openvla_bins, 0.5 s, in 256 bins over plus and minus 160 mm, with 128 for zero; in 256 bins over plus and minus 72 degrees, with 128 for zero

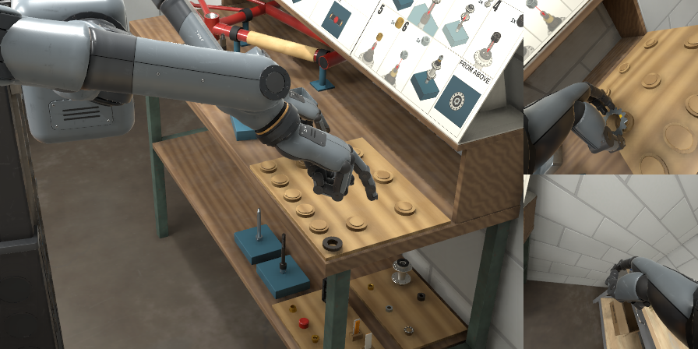R 96 35 1260, 9 83 55, 99 -1 -15, 0, tips 35 77 95, 30 110 121, 6 40 65, -13 38 60. L 92 -67 1970, 0 83 56, -99 8 -12, 54, tips 18 -11 123, 27 -81 125, 6 -81 125, -13 -41 59. Base. Camera 1094, 0 -83 -56

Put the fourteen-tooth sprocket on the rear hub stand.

128 128 128 128 128 128 0 128 128 128 128 128 128 128 128 128 128 128 128 127 128 129 128 135 132 104 127 128 128 128 128 128 128 128 128 128 128 128 128 128 128
